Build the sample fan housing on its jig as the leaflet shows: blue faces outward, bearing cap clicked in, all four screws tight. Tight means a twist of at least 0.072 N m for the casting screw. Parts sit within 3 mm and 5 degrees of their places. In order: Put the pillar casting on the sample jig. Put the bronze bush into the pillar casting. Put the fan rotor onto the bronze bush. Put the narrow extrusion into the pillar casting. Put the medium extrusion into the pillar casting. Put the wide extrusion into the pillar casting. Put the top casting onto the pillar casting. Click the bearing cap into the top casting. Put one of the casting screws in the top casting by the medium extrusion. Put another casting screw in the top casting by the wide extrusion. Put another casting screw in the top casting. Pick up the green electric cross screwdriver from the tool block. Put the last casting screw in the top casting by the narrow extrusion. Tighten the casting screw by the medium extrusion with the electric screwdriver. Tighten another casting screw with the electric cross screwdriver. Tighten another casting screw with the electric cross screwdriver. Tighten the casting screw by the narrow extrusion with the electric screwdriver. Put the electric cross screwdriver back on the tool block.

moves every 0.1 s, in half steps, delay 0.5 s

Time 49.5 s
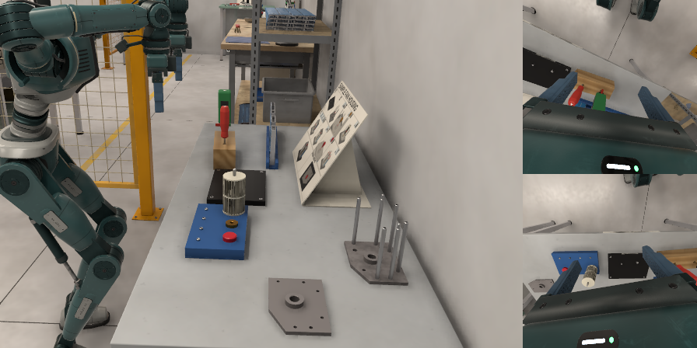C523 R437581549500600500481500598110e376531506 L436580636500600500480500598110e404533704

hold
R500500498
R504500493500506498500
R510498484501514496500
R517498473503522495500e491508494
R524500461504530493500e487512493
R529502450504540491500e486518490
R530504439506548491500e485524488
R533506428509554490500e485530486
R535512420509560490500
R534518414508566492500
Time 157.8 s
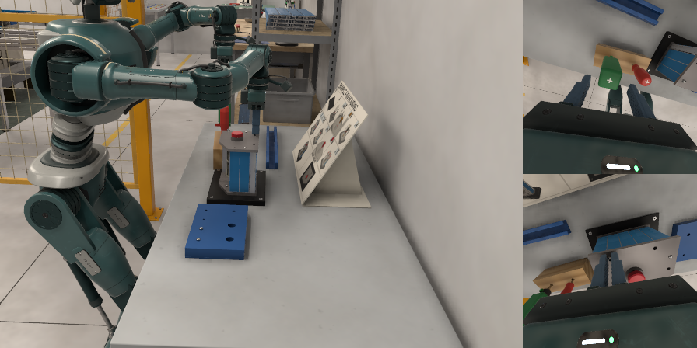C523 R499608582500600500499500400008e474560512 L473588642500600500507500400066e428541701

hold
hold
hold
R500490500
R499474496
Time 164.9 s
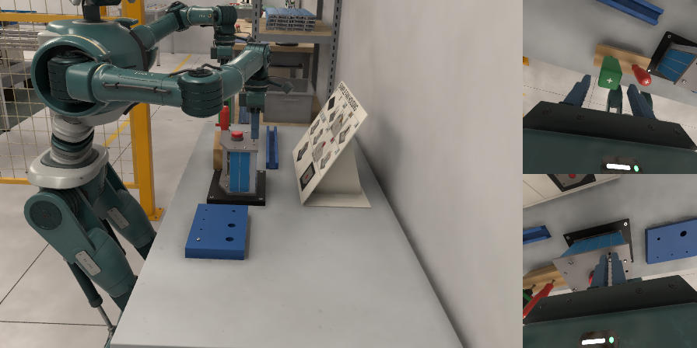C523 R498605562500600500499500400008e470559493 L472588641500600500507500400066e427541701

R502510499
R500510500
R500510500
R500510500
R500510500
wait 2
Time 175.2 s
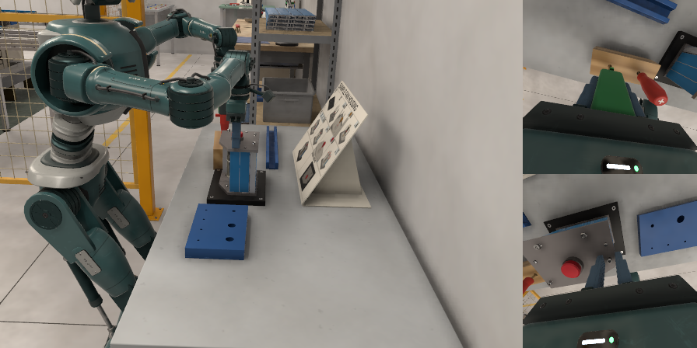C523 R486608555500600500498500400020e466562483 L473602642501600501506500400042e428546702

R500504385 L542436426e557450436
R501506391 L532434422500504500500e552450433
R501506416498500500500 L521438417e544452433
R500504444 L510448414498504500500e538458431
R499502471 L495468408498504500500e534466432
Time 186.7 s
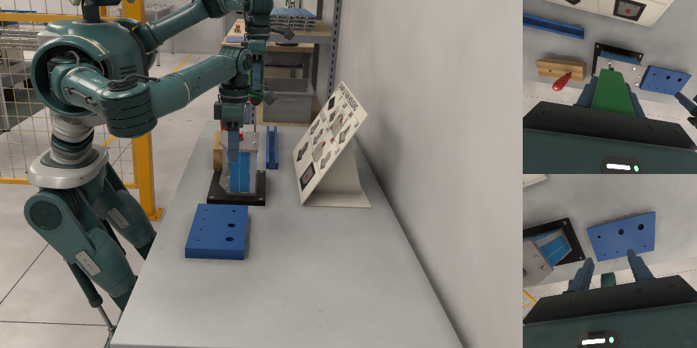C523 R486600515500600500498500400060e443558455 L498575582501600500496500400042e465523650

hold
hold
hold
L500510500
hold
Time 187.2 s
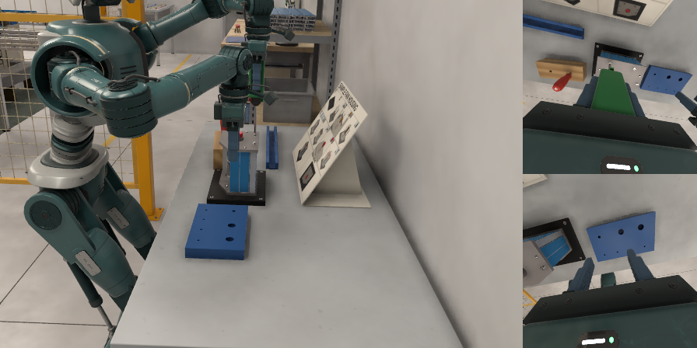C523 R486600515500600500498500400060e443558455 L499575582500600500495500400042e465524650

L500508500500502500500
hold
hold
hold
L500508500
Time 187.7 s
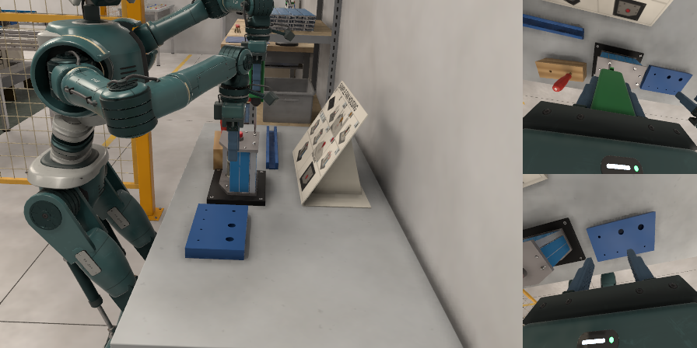C523 R486600515500600500498500400060e443558455 L499575582500600500495500400042e465524650

hold
L500508500500502500500
hold
hold
hold
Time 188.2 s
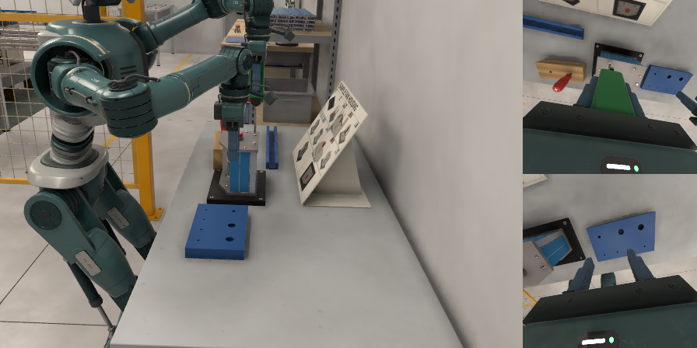C523 R486600515500600500498500400060e443558455 L499575582500600500495500400042e465524650

L500508500500502502500
hold
hold
hold
L500506500500502500500
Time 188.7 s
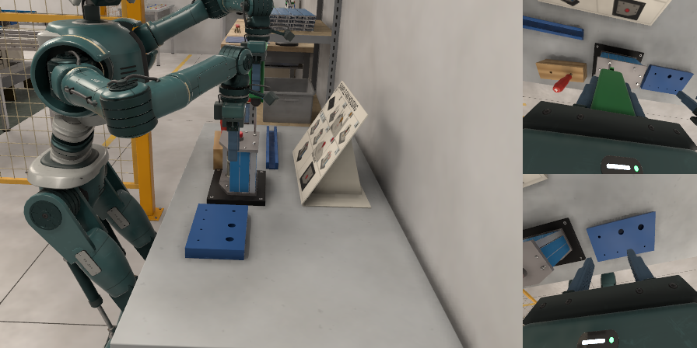C523 R486600515500600500498500400060e443558455 L498576582501600500494500400042e465524650

hold
L500508500
L500498500500500500500
hold
hold
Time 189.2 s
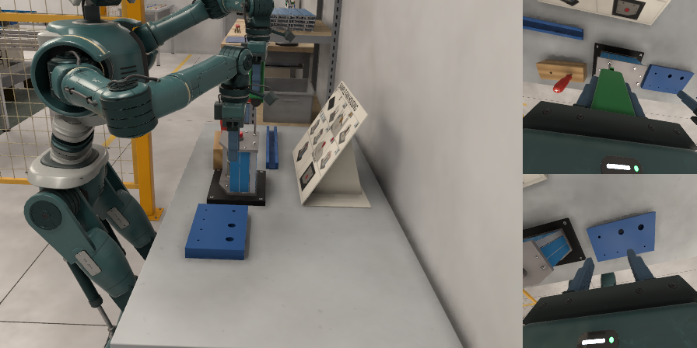C523 R486600515500600500498500400060e443558455 L499576582500600500493500400042e466524650

hold
hold
L500484500
L499466496
L498446477500498500500
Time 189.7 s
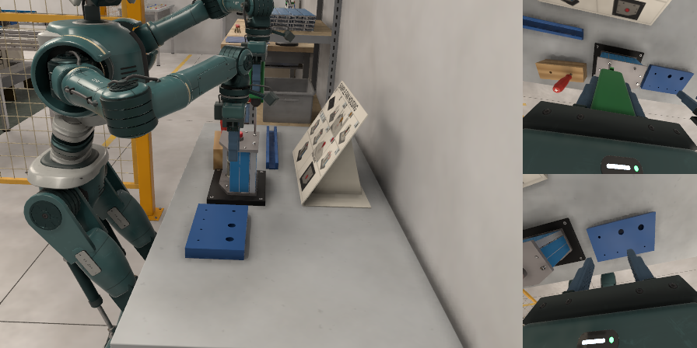C523 R486600515500600500498500400060e443558455 L499576582500600500494500400042e465524650

L495446453
L496472425500494500500
L494506412500494500500
L495528431500496500500
L500532461500496500500
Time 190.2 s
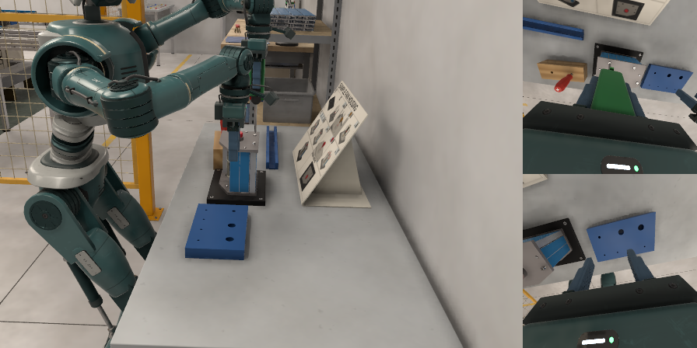C523 R486600515500600500498500400060e443558455 L499573582501600500493500400042e465523649

L502520486
hold
hold
hold
hold
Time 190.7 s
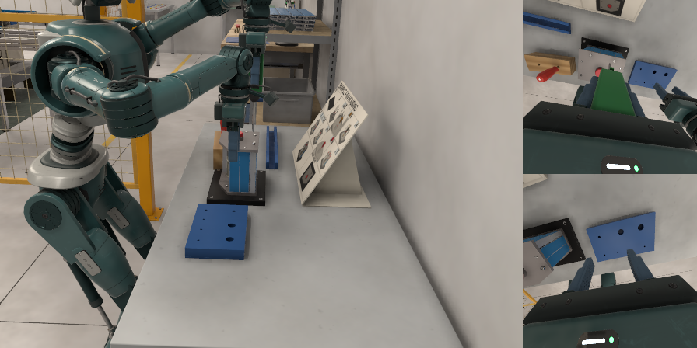C523 R486600514500600500498500400060e443558455 L497569564500600500497500400042e466521633

L502504499
L505510497
L505514497
L502512499
hold
hold
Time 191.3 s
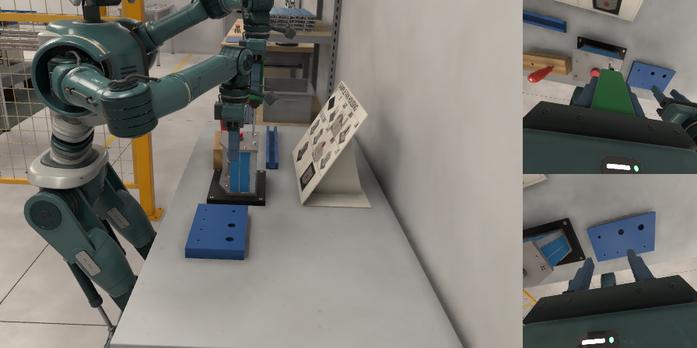C523 R486600515500600500498500400060e443558455 L498572563500600500498500400042e467522631

hold
hold
L500502500
L500508500
L500512500500502500500
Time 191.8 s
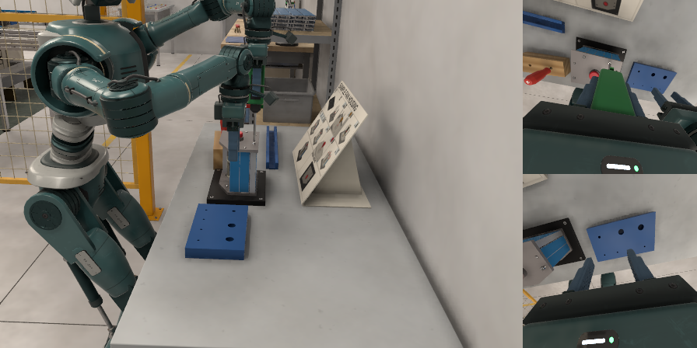C523 R486600515500600500498500400060e443558455 L498575562500600500498500400042e468524630

L500516500
hold
hold
L502516500500502500500
hold
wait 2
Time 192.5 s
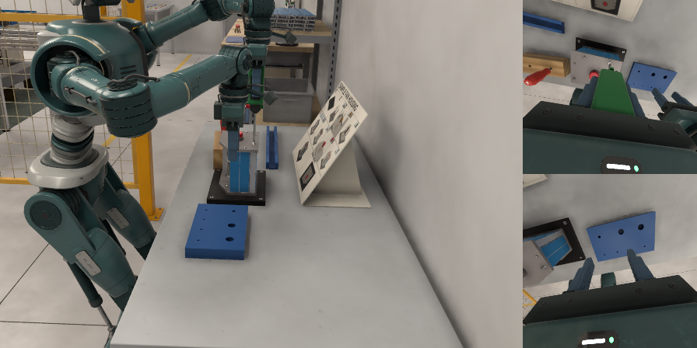C523 R486600515500600500498500400060e443558455 L498575562500600500497500400042e468524631

L502516499500502500500
hold
hold
hold
L500516500500502500500
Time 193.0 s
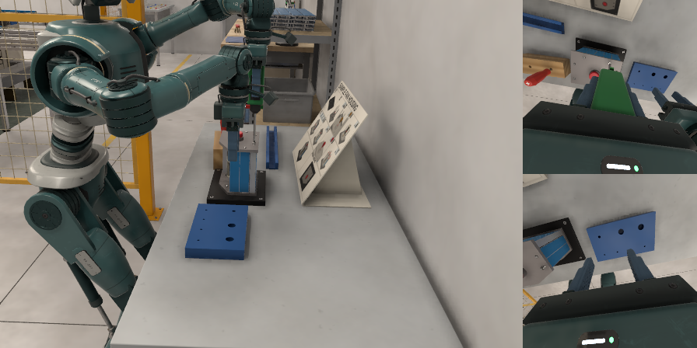C523 R486600515500600500498500400060e443558455 L498575562500600500497500400042e468524631

hold
hold
hold
hold
hold
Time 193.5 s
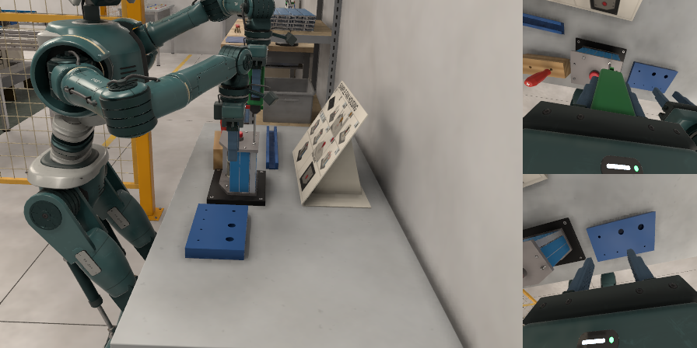C523 R486600515500600500498500400060e443558455 L498575562500600500496500400042e468524631

L502510500
L502510499500502500500
L502508499
hold
hold
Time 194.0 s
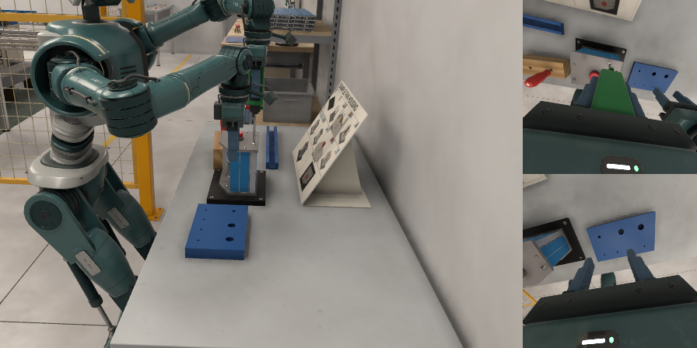C523 R486600515500600500498500400060e443558455 L498575562500600500495500400042e468524631

L500508500500502500500
hold
hold
hold
L502508500500502500500
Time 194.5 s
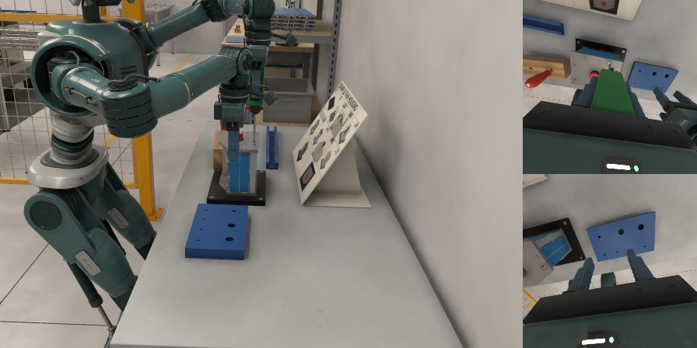C523 R486600515500600500498500400060e443558455 L498576562500600500494500400042e468524631

hold
hold
L500508500
hold
L500508500500502500500
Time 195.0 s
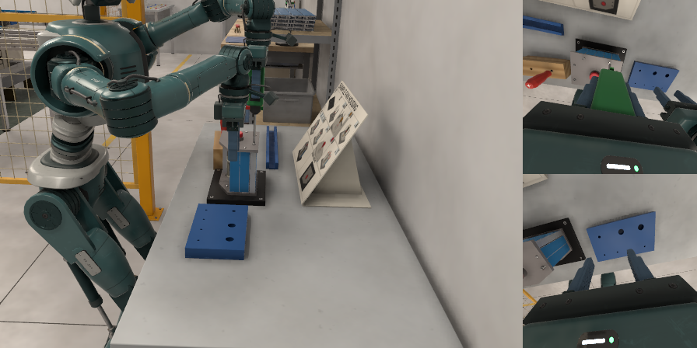C523 R486600515500600500498500400060e443558455 L498576562500600500494500400042e468524631

hold
L500508500500502500500
hold
L502498500500500500500
hold
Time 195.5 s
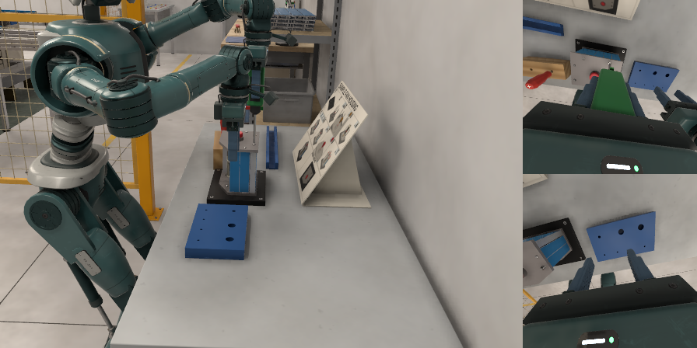C523 R486600515500600500498500400060e443558455 L498576562500600500493500400042e468524631

hold
hold
hold
L500484500
L497468497
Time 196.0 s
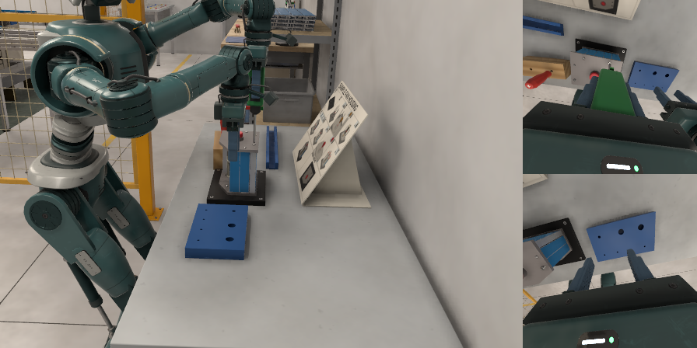C523 R486600515500600500498500400060e443558455 L498576562499600500494500400042e468525631

L482448491500498498500
L465446483500496500500
L449470475500494500500
L441502471500494500500
L452526477500496500500
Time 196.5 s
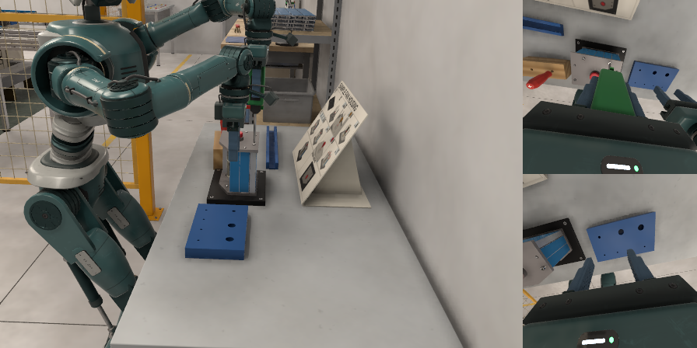C523 R486600515500600500498500400060e443558455 L499574562500600500493500400042e468524631

L472532489
L488522497
L498508500
hold
L500498500
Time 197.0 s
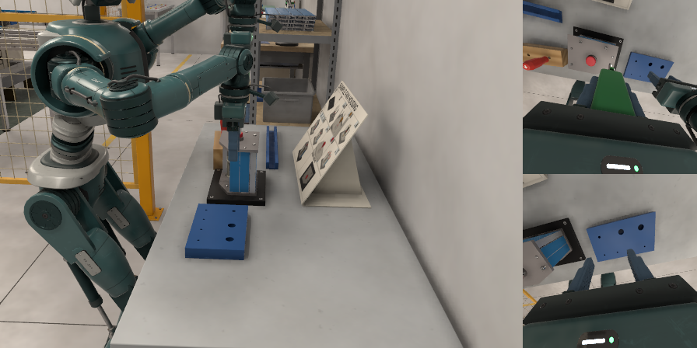C523 R486600514500600500498500400060e443558455 L486569556501600500497500400042e465519628

hold
L500504500
L502510499
L502512499
L500508498
hold
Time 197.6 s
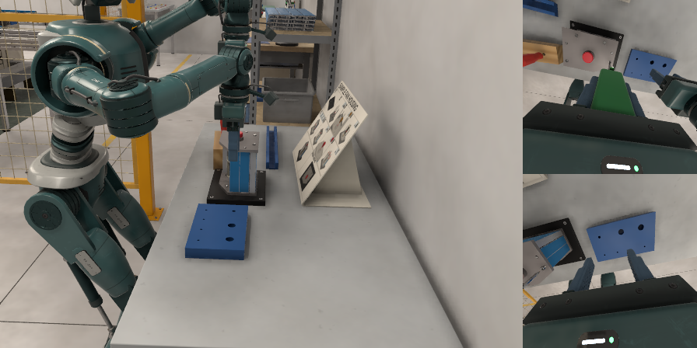C523 R486600515500600500498500400060e443558455 L485572556500600500497500400042e466520628

L500500500
hold
hold
L500502500
L500508500
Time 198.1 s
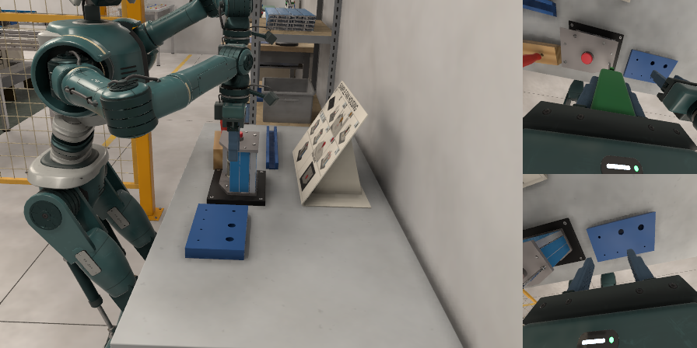C523 R486600515500600500498500400060e443558455 L485574555500600500497500400042e466521628

L500510500
L500514498
hold
hold
L500516500500502500500
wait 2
L502514499
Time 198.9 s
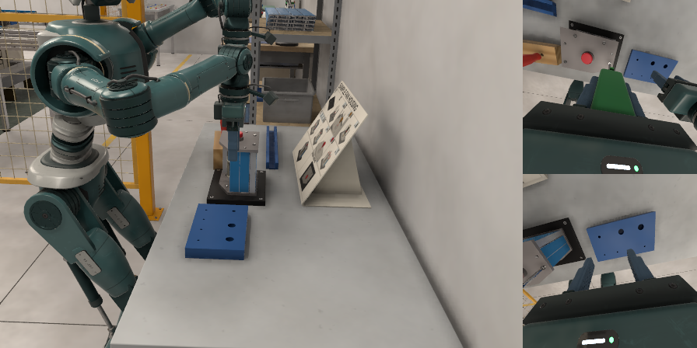C523 R486600515500600500498500400060e443558455 L485575555500600500497500400042e466521628

L502514499500502500500
hold
L500514500
hold
L502516499500502500500
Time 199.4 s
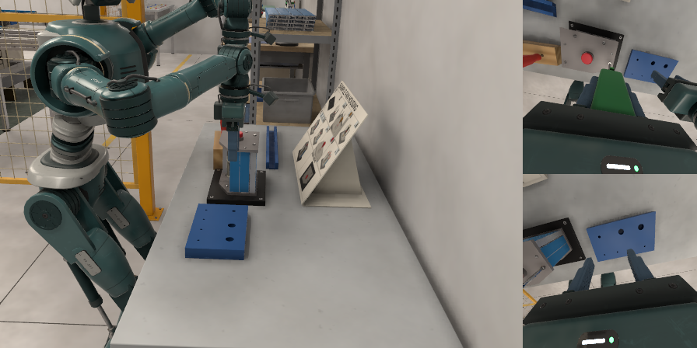C523 R486600515500600500498500400060e443558455 L485575555501600500497500400042e466521628

hold
hold
hold
hold
L500512500
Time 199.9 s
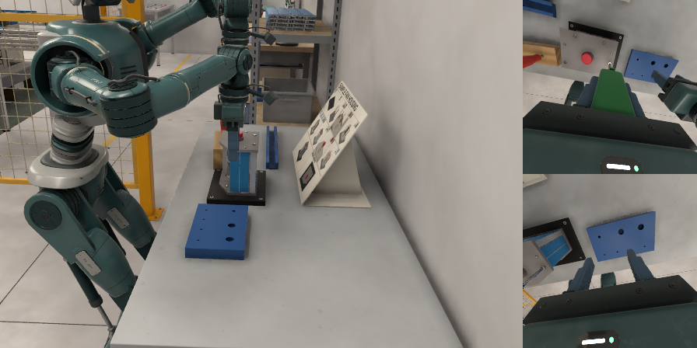C523 R486600515500600500498500400060e443558455 L485575555501600500496500400042e467521628

L500510500
L502508500500502500500
hold
hold
L500508500500502500500
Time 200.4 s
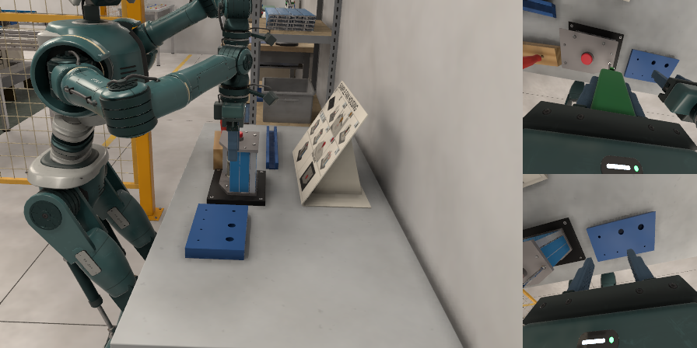C523 R486600515500600500498500400060e443558455 L485575555500600500495500400042e467521628

hold
hold
hold
L500508500500502500500
hold
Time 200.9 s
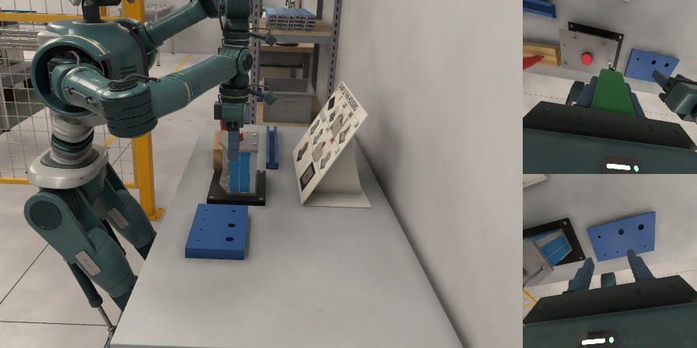C523 R486600515500600500498500400060e443558455 L485575555500600500495500400042e467521628

hold
hold
hold
L500508500500502500500
hold
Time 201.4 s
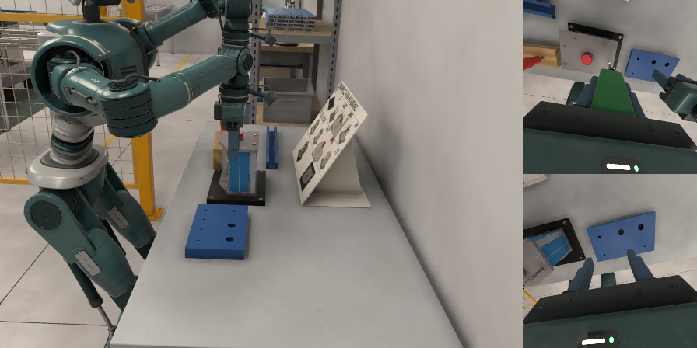C523 R486600515500600500498500400060e443558455 L485575555500600500494500400042e467522628

hold
hold
L502508500500502500500
hold
hold
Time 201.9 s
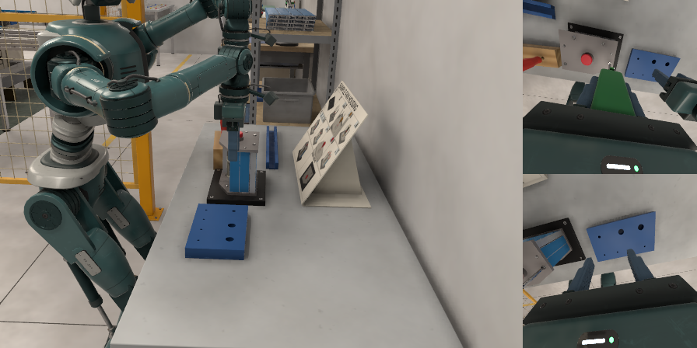C523 R486600515500600500498500400060e443558455 L485575555500600500493500400042e467522628

hold
L500506500500502500500
hold
L500508498
hold
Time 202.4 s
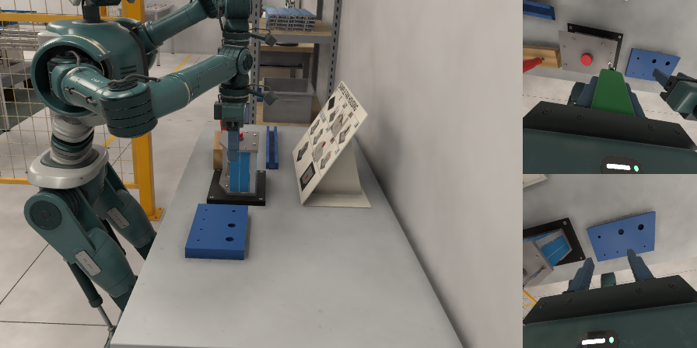C523 R486600515500600500498500400060e443558455 L485576555500600500492500400042e467522628

hold
L500508500498502500500
hold
hold
L500506498500502500500
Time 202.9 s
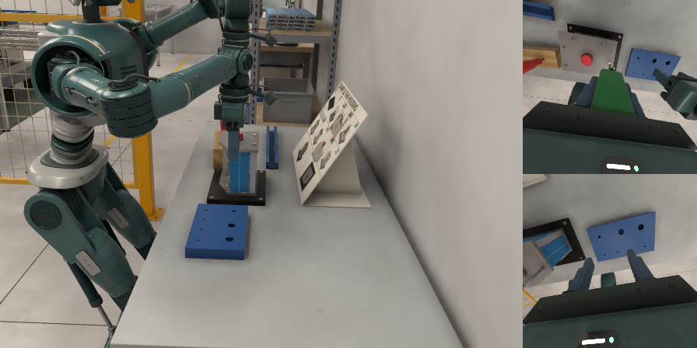C523 R486600515500600500498500400060e443558455 L485576555500600500491500400042e467522628

hold
hold
L500508500
hold
L500508500500502500500
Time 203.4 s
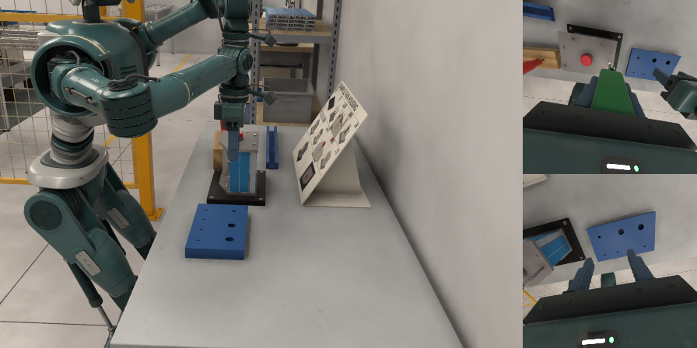C523 R486600515500600500498500400060e443558455 L485576555500600500490500400042e467522628

L500498500500500500500
hold
hold
hold
hold
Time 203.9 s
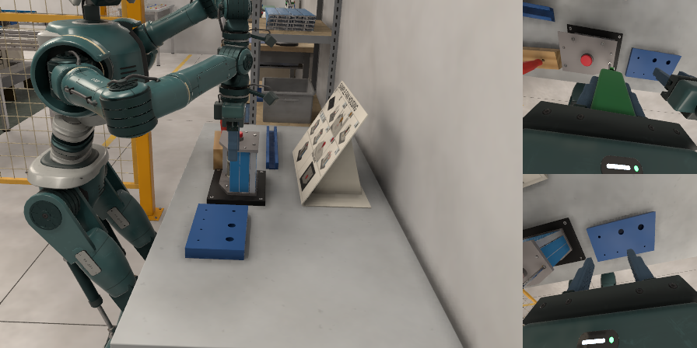C523 R486600515500600500498500400060e443558455 L485576555501600500490500401042e467522628

L500496500
L500484500
L501470504
L505456522
L511456544500498500500
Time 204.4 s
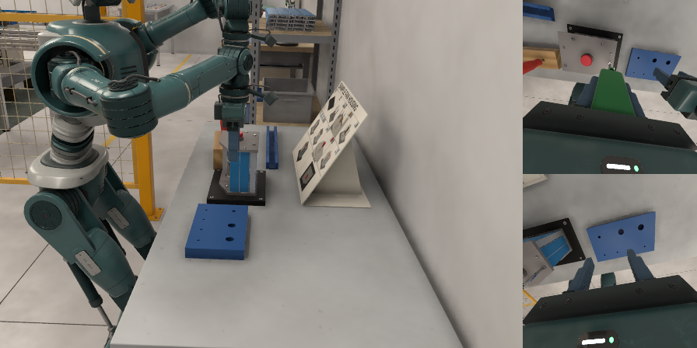C523 R486600515500600500498500400060e443558455 L485576555500600500490500400042e467522628

L517466572500496500500
L518478593500494500500
L513496602500494500500
L511510602502496500500
L507520601502496500500
L502524599502494500500
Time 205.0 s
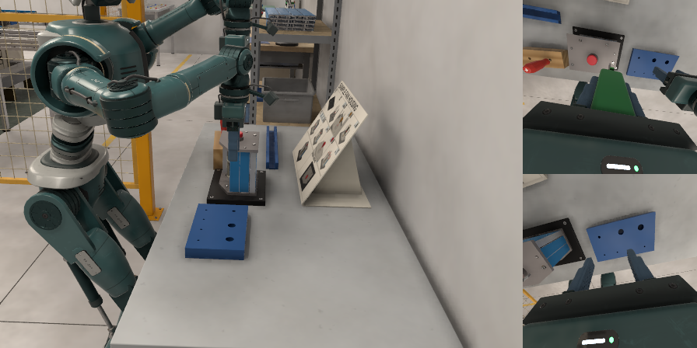C523 R486600514500600500498500400060e443558455 L486568560501600500490500400042e465519632

L493528601500494500500
L488530602500494500500e461524589
L481532600502494500500e455524588
L475532599502496500500e450528582
L468532595501496502500e444534581
